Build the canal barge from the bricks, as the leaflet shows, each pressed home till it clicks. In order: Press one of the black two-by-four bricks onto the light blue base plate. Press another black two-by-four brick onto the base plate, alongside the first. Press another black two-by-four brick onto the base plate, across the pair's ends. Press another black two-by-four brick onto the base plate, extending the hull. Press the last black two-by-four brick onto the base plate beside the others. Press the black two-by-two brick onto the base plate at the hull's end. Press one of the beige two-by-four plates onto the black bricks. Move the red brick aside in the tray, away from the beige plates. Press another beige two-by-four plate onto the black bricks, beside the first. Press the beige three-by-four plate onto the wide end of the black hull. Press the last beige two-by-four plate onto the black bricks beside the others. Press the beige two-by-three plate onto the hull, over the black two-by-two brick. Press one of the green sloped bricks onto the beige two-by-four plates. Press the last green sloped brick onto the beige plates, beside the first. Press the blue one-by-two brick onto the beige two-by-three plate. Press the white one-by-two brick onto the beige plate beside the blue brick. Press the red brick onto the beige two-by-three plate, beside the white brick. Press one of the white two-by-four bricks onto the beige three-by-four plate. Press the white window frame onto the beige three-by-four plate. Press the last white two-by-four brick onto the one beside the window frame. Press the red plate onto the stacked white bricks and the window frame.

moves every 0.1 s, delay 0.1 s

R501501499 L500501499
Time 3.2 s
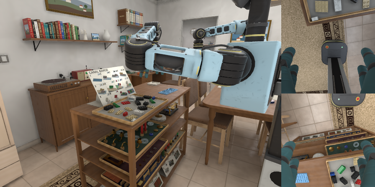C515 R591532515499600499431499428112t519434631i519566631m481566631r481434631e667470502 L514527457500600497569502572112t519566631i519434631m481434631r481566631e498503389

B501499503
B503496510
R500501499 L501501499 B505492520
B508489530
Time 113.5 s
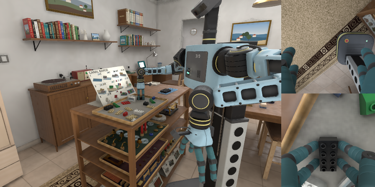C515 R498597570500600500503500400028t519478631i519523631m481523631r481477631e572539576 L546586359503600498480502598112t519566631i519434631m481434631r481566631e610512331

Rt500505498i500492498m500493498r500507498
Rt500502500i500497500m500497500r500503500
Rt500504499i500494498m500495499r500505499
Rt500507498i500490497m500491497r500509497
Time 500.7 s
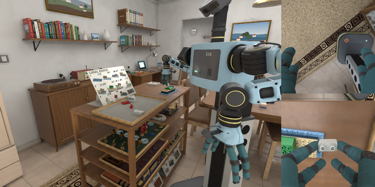C515 R556574600499600499444499417027t518478631i519521631m481513629r481488629e612545555 L567583357503600499471502596112t519566631i519434631m481434631r481566631e633509335

R520500532500524500500
R520500532501525500500
R520500531501525499500
R521500531501525499500
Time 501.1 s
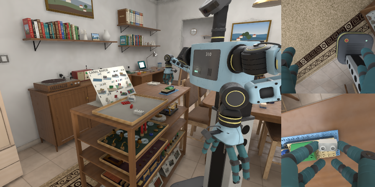C515 R562574610499600499424498435027t518478631i519522631m481513629r481487629e611545557 L567583357503600499471502596112t519566631i519434631m481434631r481566631e633509335

R521500531501525499500
R520500532501524499500
R519500532501524499500
R519500533501524499500e484493516
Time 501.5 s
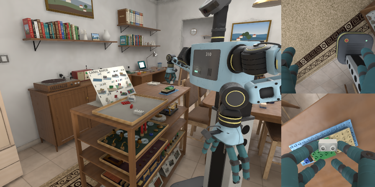C515 R570574622499600499408499461027t518478631i519522631m481513629r481487629e609542560 L567583357503600499471502596112t519566631i519434631m481434631r481566631e633509335

R518501532501525500500
R517501530501525500500
R515501528501525499500
R515501526501524499500
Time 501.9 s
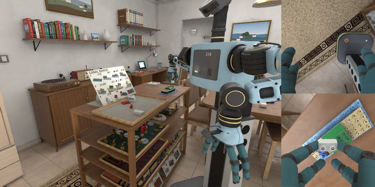C515 R575574631499600499401498483027t518478631i519522631m481513629r481487629e606541563 L567583357503600499471502596112t519566631i519434631m481434631r481566631e633509335

R514502524501524499500
R513502522501524499500
R511504519501525499500
R509507516501525499500
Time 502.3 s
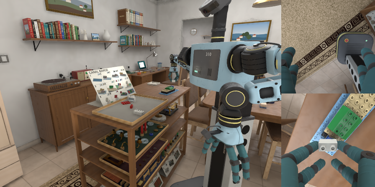C515 R580575640499600499400499510027t518478631i519522631m481513629r481487629e602538567 L567583357503600499471502596112t519566631i519434631m481434631r481566631e633509335

R506510511501525499500
R504513506501525499500
R502514502501524499500
R501514499501524499500
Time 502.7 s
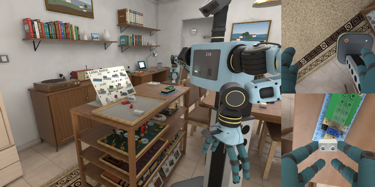C515 R583577645499600499407500536027t518478631i519522631m481513629r481487629e599536570 L567583357503600499471502596112t519566631i519434631m481434631r481566631e633509335

R500512498501523500500
R499510497501519500500e489502504
R499507497501514500500
R499505497
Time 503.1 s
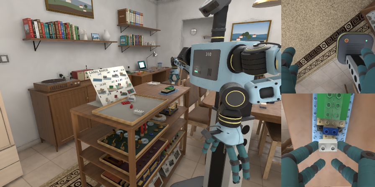C515 R583582645500600500419500558027t518478631i519522631m481513629r481487629e598538569 L567583357503600498471502596112t519566631i519434631m481434631r481566631e633509335

hold
R499501496500502500500
hold
hold
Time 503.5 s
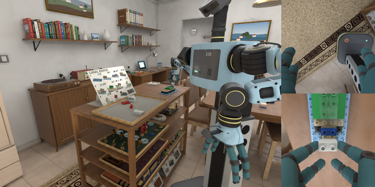C515 R583583645500600500423500564027t518478631i519522631m481513629r481487629e597539569 L567583357503600498471502596112t519566631i519434631m481434631r481566631e633509335

R499500497
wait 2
R499501497
R498503497
R498506497501500499500
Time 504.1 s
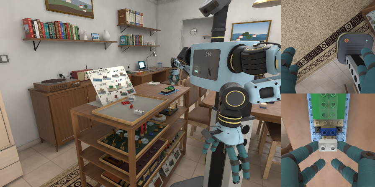C515 R583583645500600500423500564027t518478631i519522631m481513629r481487629e597539569 L567583357503600498471502596112t519566631i519434631m481434631r481566631e633509335

R498509497
R499511497
R499511497501500500500
R500510497
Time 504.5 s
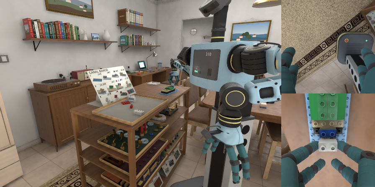C515 R583586645500600501423500564027t518478631i519522631m481513629r481487629e596541568 L567583357503600498471502596112t519566631i519434631m481434631r481566631e633509335

R499507497
R499504497
R499502497
hold
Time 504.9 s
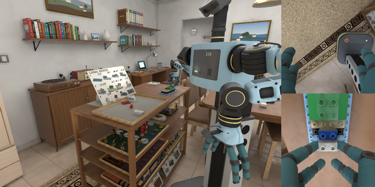C515 R583588645500600501423499564027t518478631i519522631m481513629r481487629e597541568 L567583357503600498471502596112t519566631i519434631m481434631r481566631e633509335

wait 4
R500499496
hold
hold
R499499497
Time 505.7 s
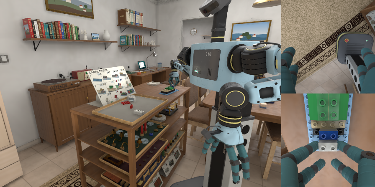C515 R583588645500600501423499564027t518478631i519522631m481513629r481487629e597541568 L567583357503600498471502596112t519566631i519434631m481434631r481566631e633509335

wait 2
R499500497
R498501497
R498502496
R497502496
hold
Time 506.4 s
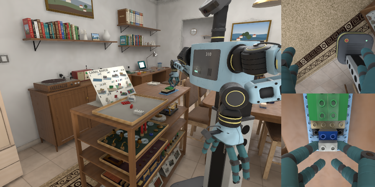C515 R583588645500600501423499564027t518478631i519522631m481513629r481487629e597541568 L567583357503600498471502596112t519566631i519434631m481434631r481566631e633509335

R499501497
hold
R500502498
hold
R499502497
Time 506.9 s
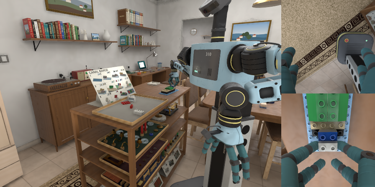C515 R583589645500600501423499564027t518478631i519522631m481513629r481487629e596542568 L567583357503600498471502596112t519566631i519434631m481434631r481566631e633509335

R499501497
R499501497
hold
hold
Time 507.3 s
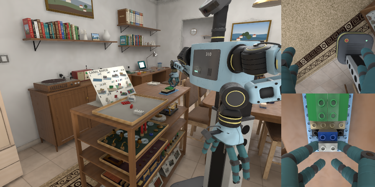C515 R583589645500600501423499564027t518478631i519522631m481513629r481487629e596542568 L567583357503600498471502596112t519566631i519434631m481434631r481566631e633509335

hold
R498501496
hold
R498501495
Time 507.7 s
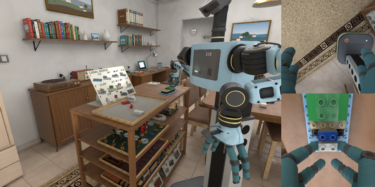C515 R583589645500600501423499564027t518478631i519522631m481513629r481487629e596542568 L567583357503600498471502596112t519566631i519434631m481434631r481566631e633509335

hold
hold
hold
R499500497
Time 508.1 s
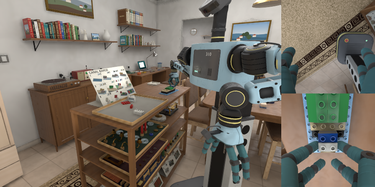C515 R582589644500600501423499564027t518478631i519522631m481513629r481487629e597542568 L567583357503600498471502596112t519566631i519434631m481434631r481566631e633509335

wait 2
Rt500503499i500496499
Rt500501500i500501500
Rt500498500i500502500m500502500r500498500
Rt500496500i500504500m500505500r500495500
Rt500489500i500510500m500514501r500486501
Ri500509500m500514502r500486502
Rt500495500i500505500m500512502r500488502
Rm500507501r500493501
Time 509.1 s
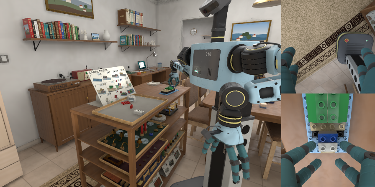C515 R582589645500600501423499564044t518469631i519530631m481523630r481477630e597542568 L567583357503600498471502596112t519566631i519434631m481434631r481566631e633509335

Rt500501500m500504500r500496501
hold
Rr500498500
Rm500501500
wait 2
R499496497
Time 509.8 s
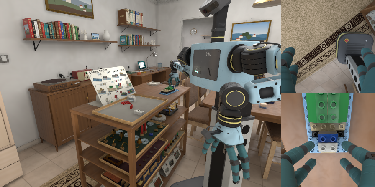C515 R582589644500600501423499564047t518469631i519531631m481531631r481469631e597542568 L567583357503600498471502596112t519566631i519434631m481434631r481566631e633509335

R499493496
R499488497
R499485497
R499485498
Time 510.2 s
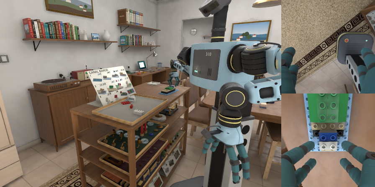C515 R582587644500600501423499564047t518469631i519531631m481531631r481469631e597542568 L567583357503600498471502596112t519566631i519434631m481434631r481566631e633509335

R500487498499500501500
R500491497
hold
hold
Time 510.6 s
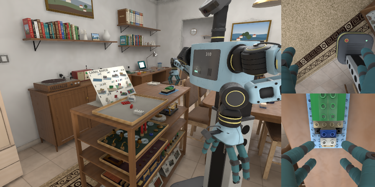C515 R582583644499600500423499564047t518469631i519531631m481531631r481469631e597540568 L567583357503600498471502596112t519566631i519434631m481434631r481566631e633509335

Rt500505500i500495500m500495500r500505500
hold
Rt500505500i500495500m500495500
Rt500505500i500495500m500495500r500505500
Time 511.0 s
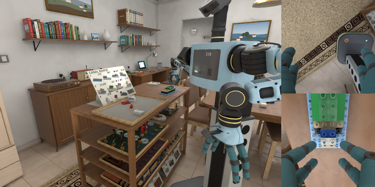C515 R582583644499600500423499564039t518473631i519528631m481527631r481472631e597540569 L567583357503600498471502596112t519566631i519434631m481434631r481566631e633509335

Rt500505500i500495500m500495500r500505500
Rt500506500i500495500m500495500r500505500
Rt500506500i500495500m500495500r500505500
Rt500506500i500495500m500495500r500505500
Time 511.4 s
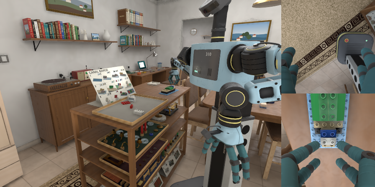C515 R582583644499600500423499564027t518479631i519522631m481522631r481477631e597540569 L567583357503600498471502596112t519566631i519434631m481434631r481566631e633509335

Rt500506500i500495500m500495500r500505500
Rt500506500i500495500m500495500r500505500
Rt500506500i500495500m500495500r500505500
Rt500506500i500495500m500495500r500505500
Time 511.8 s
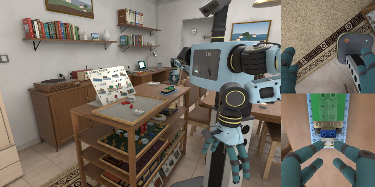C515 R582583644499600500423499564015t518486631i519517631m481516631r481483631e597540569 L567583357503600498471502596112t519566631i519434631m481434631r481566631e633509335

Rt500506500i500495500m500495500r500505500
Rt500506500i500495500m500495500r500505500
Rt500505500i500495500m500495500r500505500
Ri500495500m500495500r500505500
